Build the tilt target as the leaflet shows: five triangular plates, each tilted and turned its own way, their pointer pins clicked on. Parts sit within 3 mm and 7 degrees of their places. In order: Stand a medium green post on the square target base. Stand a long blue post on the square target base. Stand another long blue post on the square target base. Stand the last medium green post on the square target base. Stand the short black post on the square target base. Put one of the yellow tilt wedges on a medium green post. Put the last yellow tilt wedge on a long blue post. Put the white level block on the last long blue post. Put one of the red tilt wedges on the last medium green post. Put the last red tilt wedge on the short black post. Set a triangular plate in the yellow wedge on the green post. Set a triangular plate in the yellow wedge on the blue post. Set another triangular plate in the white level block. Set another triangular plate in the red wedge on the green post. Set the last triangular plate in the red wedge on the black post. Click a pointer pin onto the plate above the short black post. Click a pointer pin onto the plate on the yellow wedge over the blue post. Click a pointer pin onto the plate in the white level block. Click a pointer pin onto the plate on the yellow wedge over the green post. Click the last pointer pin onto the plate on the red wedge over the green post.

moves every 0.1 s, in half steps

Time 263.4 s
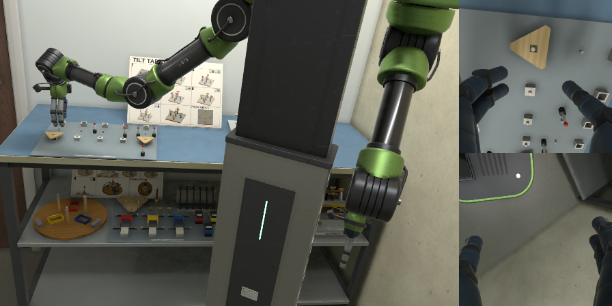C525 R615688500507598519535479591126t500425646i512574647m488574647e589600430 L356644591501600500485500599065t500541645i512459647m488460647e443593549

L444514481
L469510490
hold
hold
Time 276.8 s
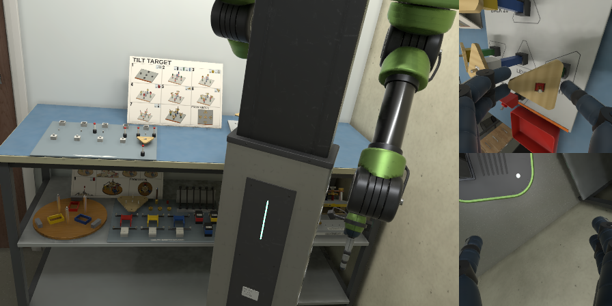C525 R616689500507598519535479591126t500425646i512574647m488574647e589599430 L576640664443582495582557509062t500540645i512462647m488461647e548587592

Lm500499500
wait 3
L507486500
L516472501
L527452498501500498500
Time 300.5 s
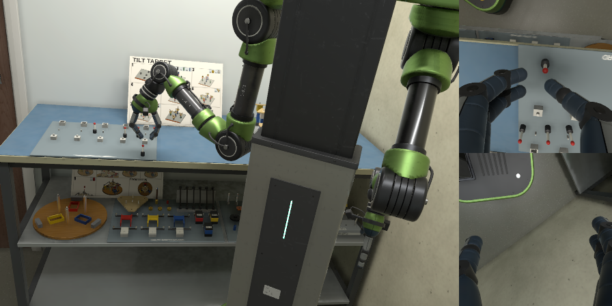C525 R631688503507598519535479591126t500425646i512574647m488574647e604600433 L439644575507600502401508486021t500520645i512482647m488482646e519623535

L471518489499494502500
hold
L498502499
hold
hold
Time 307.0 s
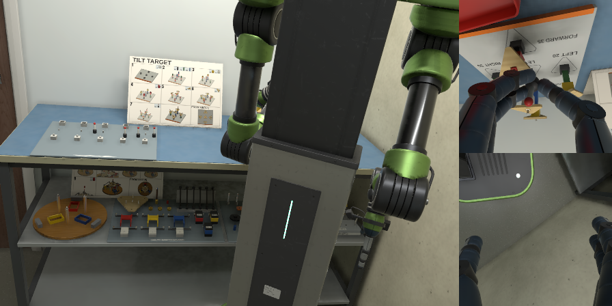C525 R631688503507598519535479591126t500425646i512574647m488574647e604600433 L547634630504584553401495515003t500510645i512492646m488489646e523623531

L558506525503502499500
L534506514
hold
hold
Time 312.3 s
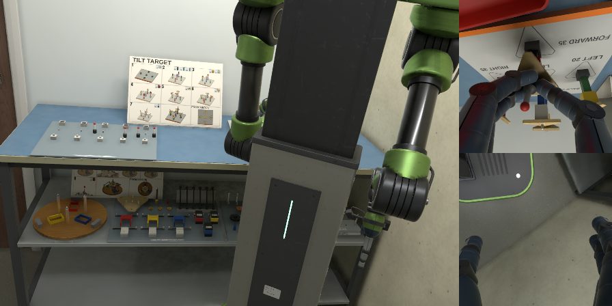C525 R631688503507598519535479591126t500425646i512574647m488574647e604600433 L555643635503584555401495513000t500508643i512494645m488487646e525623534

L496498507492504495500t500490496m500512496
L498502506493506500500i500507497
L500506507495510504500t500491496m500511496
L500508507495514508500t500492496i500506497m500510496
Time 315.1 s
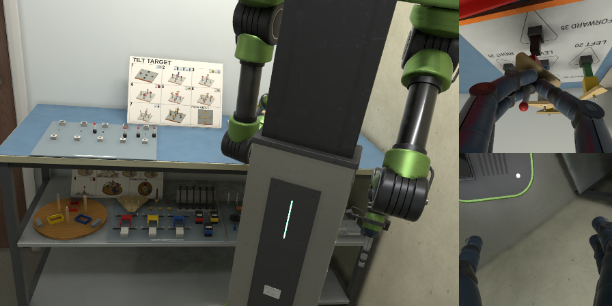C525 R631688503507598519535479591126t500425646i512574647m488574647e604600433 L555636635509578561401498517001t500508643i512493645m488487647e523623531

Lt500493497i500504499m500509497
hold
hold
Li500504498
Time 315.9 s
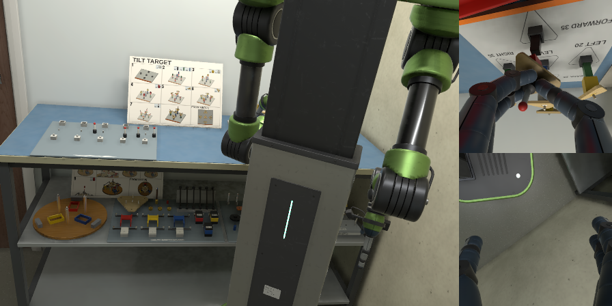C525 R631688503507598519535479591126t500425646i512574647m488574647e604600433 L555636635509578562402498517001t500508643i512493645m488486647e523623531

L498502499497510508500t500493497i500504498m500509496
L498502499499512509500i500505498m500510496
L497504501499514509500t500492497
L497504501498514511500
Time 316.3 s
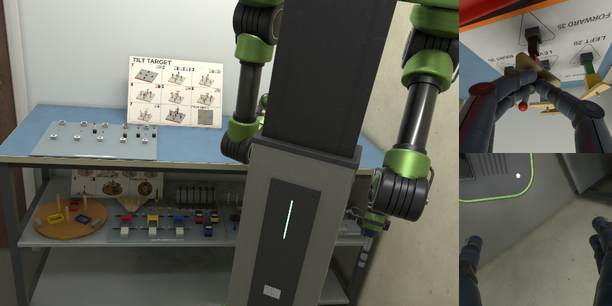C525 R631688503507598519535479591126t500425646i512574647m488574647e604600433 L555637635509579560403493524001t500508643i512493645m488486647e522623530

L498504499498514511500t500492496
L498504499498514511500
L498502499499512509500
L498502499499510509500
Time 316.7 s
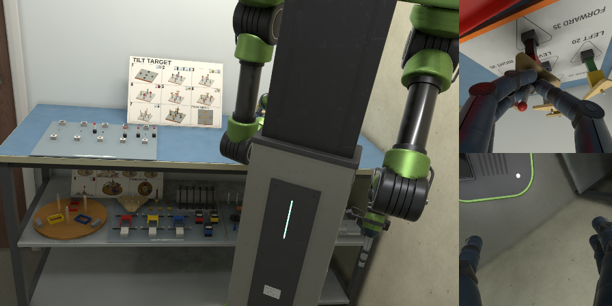C525 R631688503507598519535479591126t500425646i512574647m488574647e604600433 L555637635509581558406487532000t500507643i512493645m488486647e522623529

hold
L498500499500506504500i500505498m500511496
Lt500492496
hold
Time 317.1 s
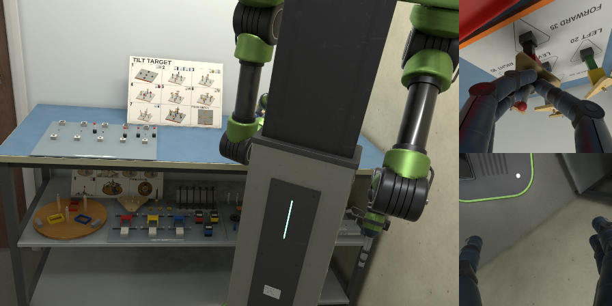C525 R631688503507598519535479591126t500425646i512574647m488574647e604600433 L554638635508581558408484535000t500507643i512493645m488486647e522623528

hold
hold
L501502498501500498500
hold
L501504498502502497500
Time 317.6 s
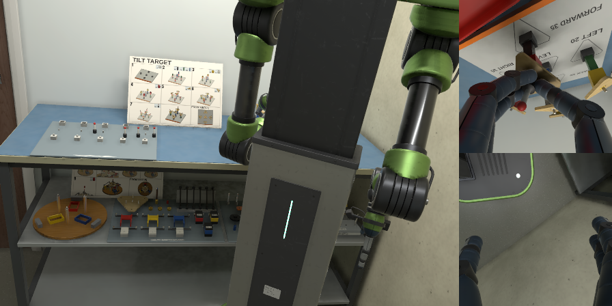C525 R631688503507598519535479591126t500425646i512574647m488574647e604600433 L554638635509581558408484536000t500507643i512493645m488486647e521623528

hold
L498504499
hold
L498504499
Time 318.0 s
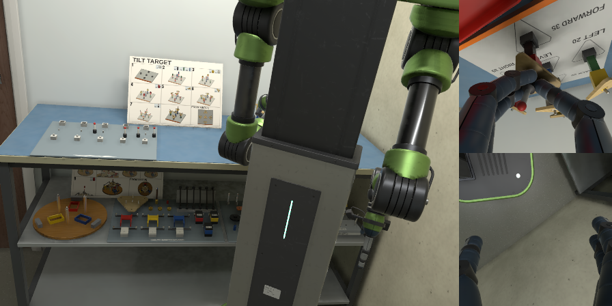C525 R631688503507598519535479591126t500425646i512574647m488574647e604600433 L554639635510580558408485536000t500507643i512493645m488486647e521623527

hold
L500504500
hold
L500504500
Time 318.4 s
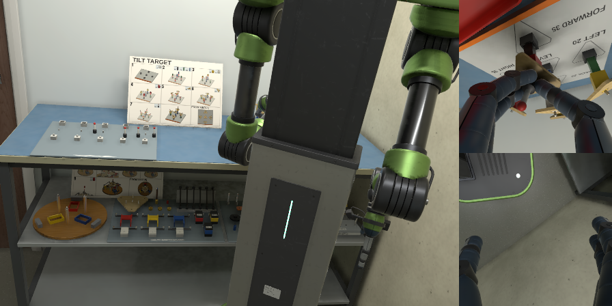C525 R631688503507598519535479591126t500425646i512574647m488574647e604600433 L554639635510581558408485536000t500507643i512493645m488486647e521623527

hold
hold
hold
L501500498
L501502498
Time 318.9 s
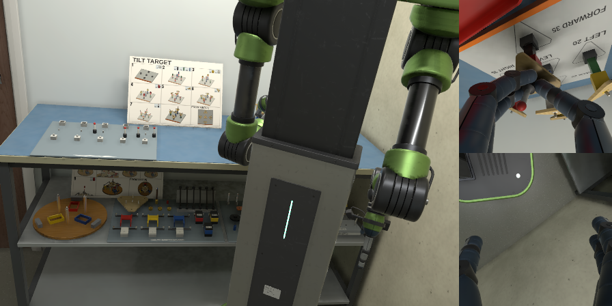C525 R631688503507598519535479591126t500425646i512574647m488574647e604600433 L554640635510581558408485536000t500507643i512493645m488486647e521623527

L500506500
L500508500
L498508499
L498508499
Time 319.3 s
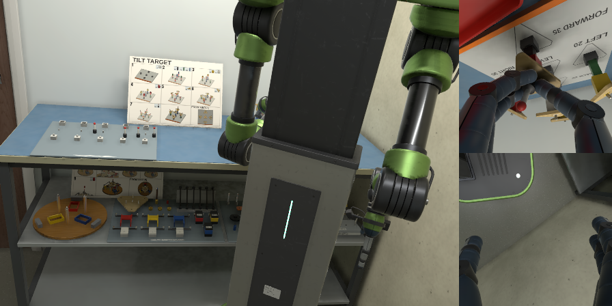C525 R631688503507598519535479591126t500425646i512574647m488574647e604600433 L555641635510581558408485536000t500507643i512493645m488486647e520623527

L500508500
L500506500
L500504500
hold
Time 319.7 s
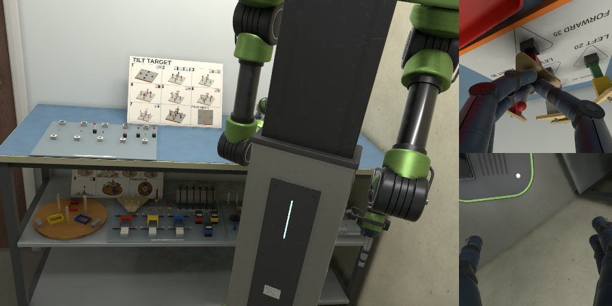C525 R631688503507598519535479591126t500425646i512574647m488574647e604600433 L555642635510580558408485536000t500507643i512493645m488486647e520623526

L500502500
hold
hold
hold
Lt500495498i500503499m500506498
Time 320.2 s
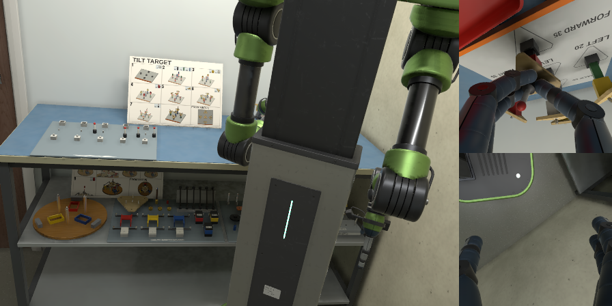C525 R631688503507598519535479591126t500425646i512574647m488574647e604600433 L555642635510580558408485536000t500507643i512493645m488486647e520623526

Lt500499500i500501500m500501500
Lt500501500i500499500m500499500
Lt500503500i500497500m500498500
Lt500503500i500497500m500497500
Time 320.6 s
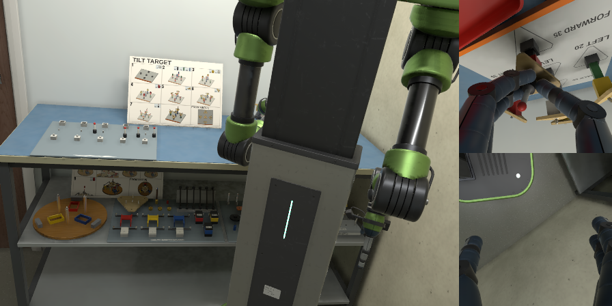C525 R631688503507598519535479591126t500425646i512574647m488574647e604600433 L555642635510581558408485536005t500509643i512492645m488484647e520623526

Li500497500
Li500497500m500499499
Li500497500
L499500497
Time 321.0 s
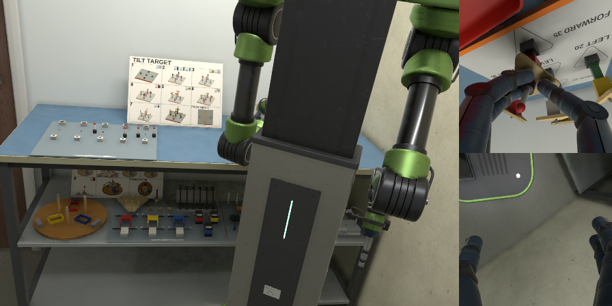C525 R631688503507598519535479591126t500425646i512574647m488574647e604600433 L555642635510581558408485536008t500511643i512490645m488481647e520623526

hold
Li500498501
Li500498501
Lt500501500i500497501m500501500
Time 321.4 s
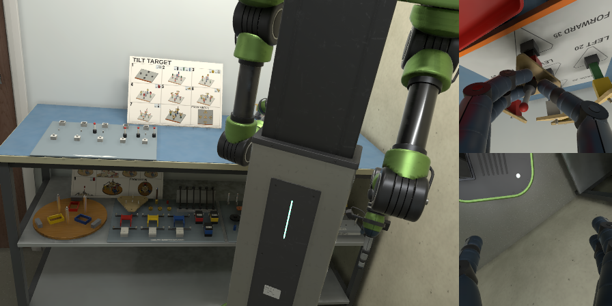C525 R631688503507598519535479591126t500425646i512574647m488574647e604600433 L554643635510580558408485536009t500511643i512488646m488482646e520623526

Lt500503501m500502500
Lt500510501i500492500m500497500
L500498500t500510502i500492501m500496500
hold
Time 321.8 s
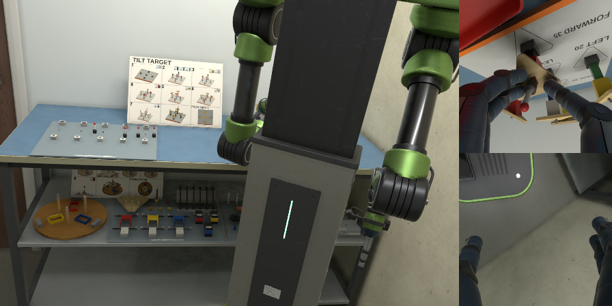C525 R631688503507598519535479591126t500425646i512574647m488574647e604600433 L554642635510581558408485536022t500520645i512481646m488480646e520623526

L501496498499498502500t500504501
L502494497498498503500
L503490495497496505500
L504488493496494507500t500501500
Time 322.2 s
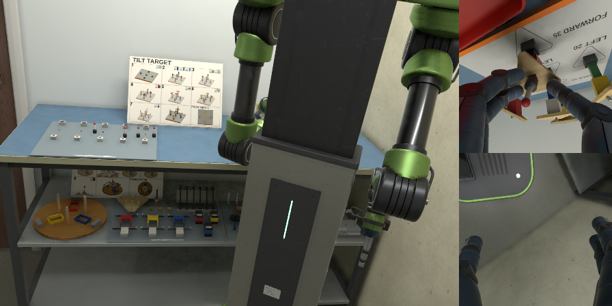C525 R631688503507598519535479591126t500425646i512574647m488574647e604600433 L555641634508581557408484535026t500522645i512479647m488478647e521623527

L504484490495492508500
L504484490495492511500
L504486493496494510500
L503490495496496507500
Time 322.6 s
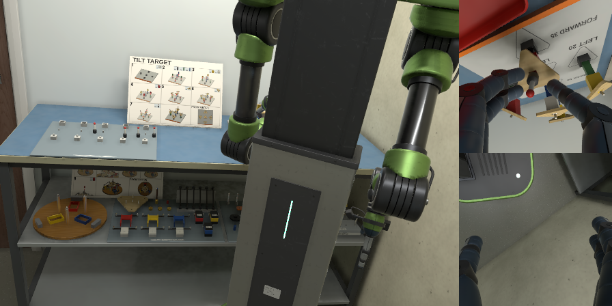C525 R631688503507598519535479591126t500425646i512574647m488574647e604600433 L555639633501583556407480532027t500523645i512479647m488478647e523623530

hold
hold
hold
Lt500497500i500504500m500503500
Lt500496500i500505500m500505500
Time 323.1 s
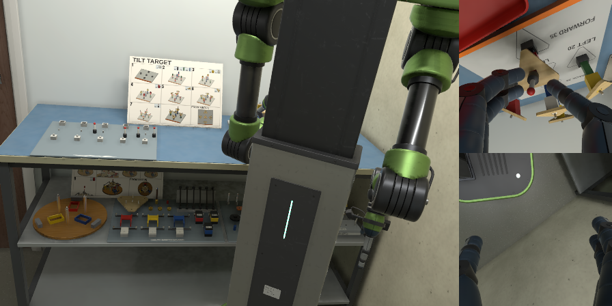C525 R631688503507598519535479591126t500425646i512574647m488574647e604600433 L556638633499584554407479531025t500521645i512480647m488479647e523623531

Lt500496500i500506500
Lt500496500i500506500m500505500
Lt500496500i500506500m500505500
Lt500496500i500506500m500505500
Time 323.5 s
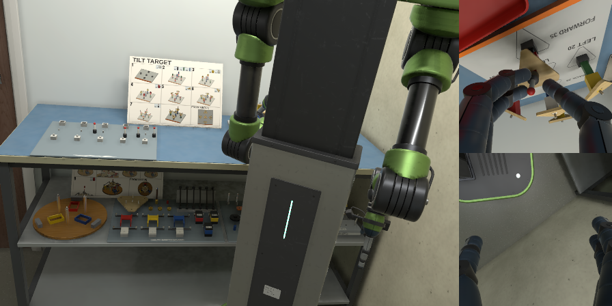C525 R631688503507598519535479591126t500425646i512574647m488574647e604600433 L556638633499584554407479531013t500517645i512487647m488485647e523623531

Lt500496500m500505500
Lt500496500m500505500
Lt500499500m500501500
Lt500496498i500504498m500503498
Lt500498500i500500499m500501500
Lt500497499i500502499m500503499
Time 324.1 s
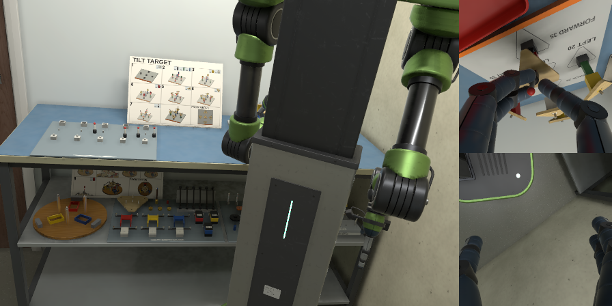C525 R631688503507598519535479591126t500425646i512574647m488574647e604600433 L556638633499584554407479531003t500511644i512492646m488490646e523623531

Lt500494498i500505499m500505499
Lt500490496i500509497m500509497
Li500507497m500507497
Lt500504503i500495502m500496502
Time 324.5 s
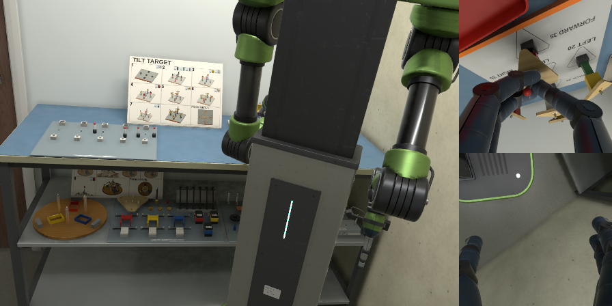C525 R631688503507598519535479591126t500425646i512574647m488574647e604600433 L556638633499584554407479531000t500505642i512497644m488496644e523623531

hold
Lm500495502
Li500497501
Lt500501500
L500500500497498501500
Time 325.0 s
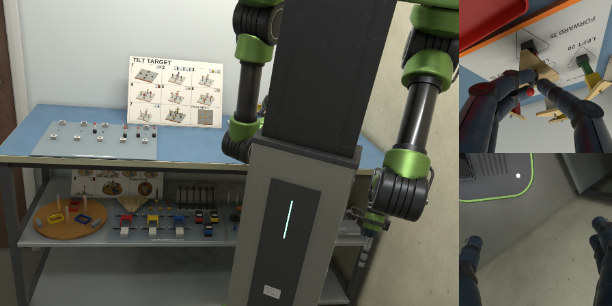C525 R631688503507598519535479591126t500425646i512574647m488574647e604600433 L556638633499584554407479531002t500510646i512491647m488491647e523623531

L499500502494498501500
L498502503
L498504503496498502500
hold
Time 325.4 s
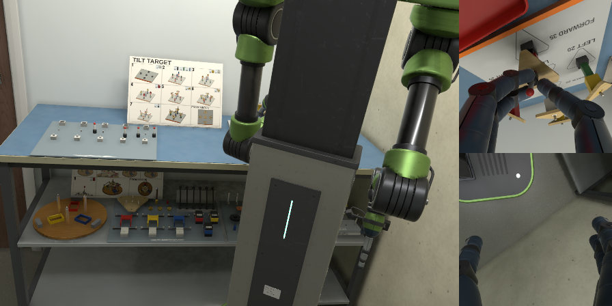C525 R631688503507598519535479591126t500425646i512574647m488574647e604600433 L555639633498585552407479531003t500511645i512491647m488491647e525623533

L499502502497500501500
L498500503494500498500
L497500508489500498500
L497500512487500499500
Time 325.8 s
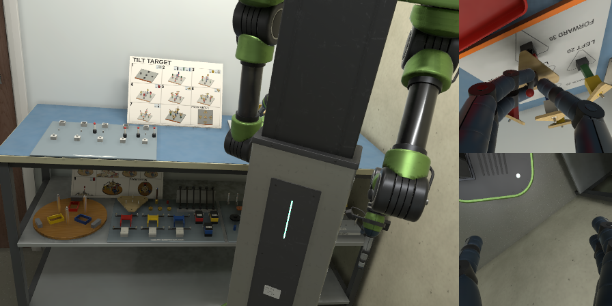C525 R631688503507598519535479591126t500425646i512574647m488574647e604600433 L555639634498587549407480531003t500511645i512491647m488491646e526623535

L499500513487500499500
L498504511489496495500
L499508509493490493500
L497512508495484492500m500499501
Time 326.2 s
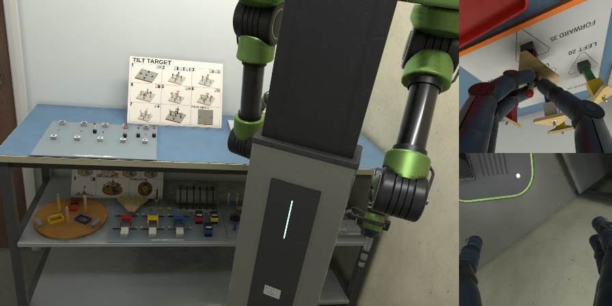C525 R631689503507598519535479591126t500425646i512574647m488574647e604600433 L555639635500590543406485531003t500511645i512491646m488491646e528623539

L499514509496482491500
L499516509498480489500
L498518511499480490500i500499501
L496518514499478490500
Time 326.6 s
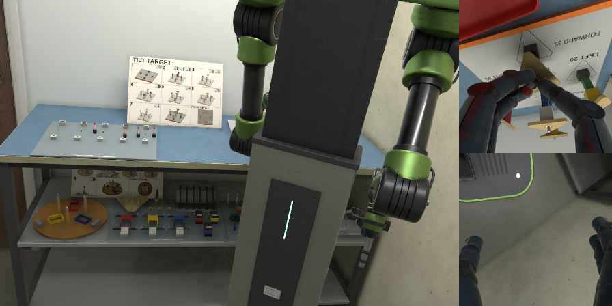C525 R631689503507598519535479591126t500425646i512574647m488574647e604600433 L555640635500591542402491520003t500511646i512492645m488490647e530623541

L498520515501480491500i500498502
L498518515500490496500t500499500i500497503
L498516515502502501500
L497512512504508505500i500496504
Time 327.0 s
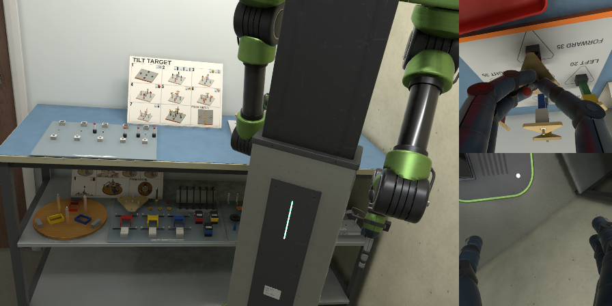C525 R631689502507598520535479591126t500425646i512574647m488574647e604600433 L555641635501591542401495514004t500512646i512492645m488489647e530623542

L497508508506510506500t500498499m500501499
L499498494508508505500m500502499
L501496491512504503500t500499500
L501494487515502502500i500502499m500503499
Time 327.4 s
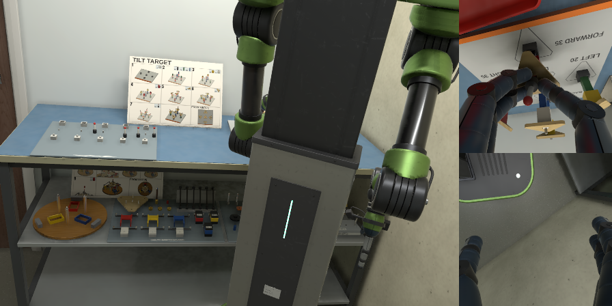C525 R631689503507598519535479591126t500425646i512574647m488574647e604600434 L555642636500589546402491518006t500511645i512487649m488489647e528623539

L500492486515500502500t500498500i500503499
L500494488m500504499
Li500503498
Li500504498
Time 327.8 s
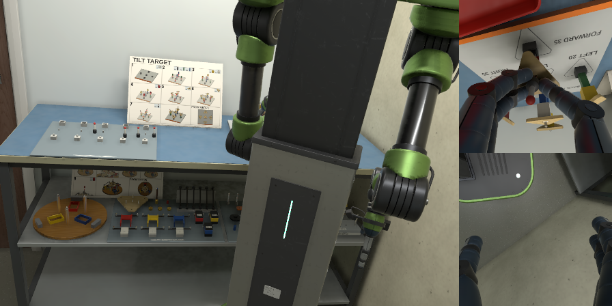C525 R631688503507598519535479591126t500425646i512574647m488574647e604600433 L555641634499586552402488517006t500512646i512488648m488489647e526623536

Lt500497499m500504498
hold
Li500504498
L501500498t500496498
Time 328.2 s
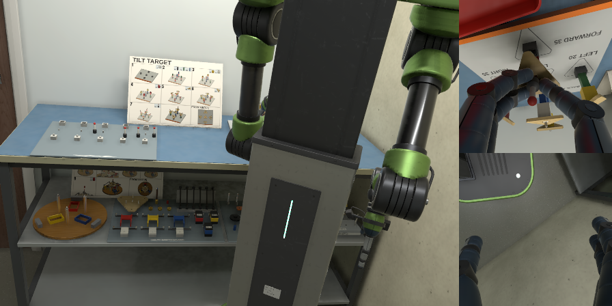C525 R631688503507598519535479591126t500425646i512574647m488574647e604600433 L555641634499586552402488517005t500512646i512489647m488490647e526623536

L501502498i500505498
L503504499m500504499
L503504499t500500498i500501498m500500499
Lt500509498i500491498m500490499
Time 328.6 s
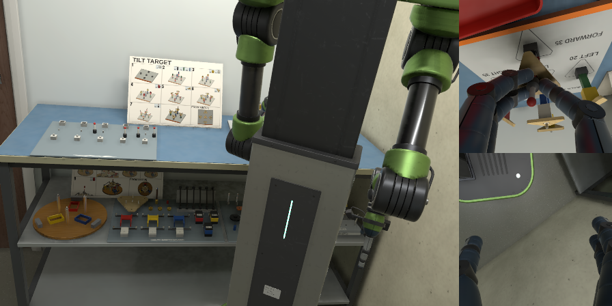C525 R631688503507598519535479591126t500425646i512574647m488574647e604600433 L555641634499586551402488517005t500512646i512489647m488490647e526623536

Lt500511499i500489498m500488499
Lt500512499i500488499m500487499
Lt500506501i500494501m500494501
Lt500502501
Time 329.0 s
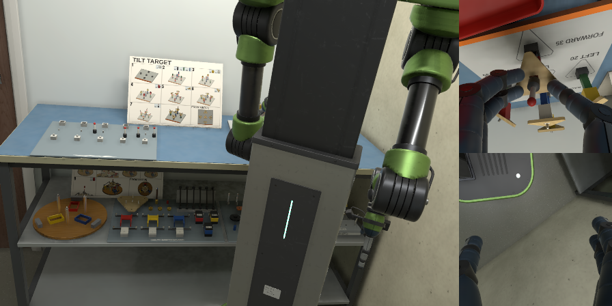C525 R631688503507598519535479591126t500425646i512574647m488574647e604600433 L556642634499586551402488517028t500524644i512478645m488478645e527623536

Lt500499501
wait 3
L499498497
L499494494
L498488492503500499500
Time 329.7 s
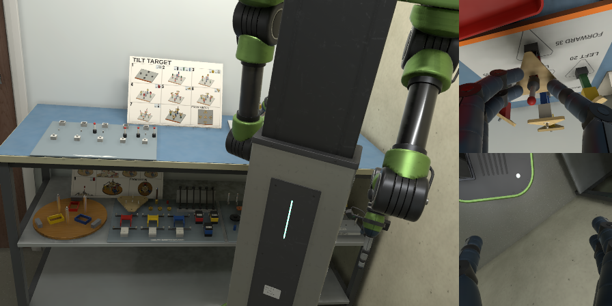C525 R631688503507598519535479591126t500425646i512574647m488574647e604600433 L556641634499586552402489517028t500523645i512478646m488478647e526623536

L499486490
L496486491504500500500
L494488494506502499500
L492492497507502500500
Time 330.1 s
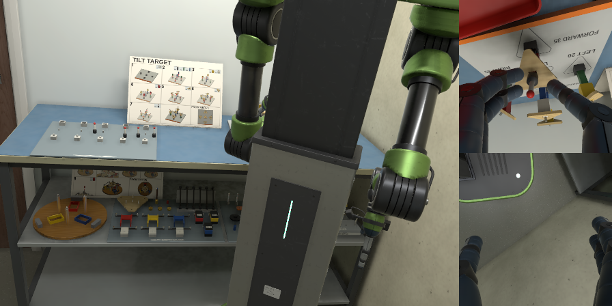C525 R631688503507598519535479591126t500425646i512574647m488574647e604600433 L555639632500584554402488517028t500523645i512478646m488478647e525623534

L494496498
hold
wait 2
L497500501
L493498500
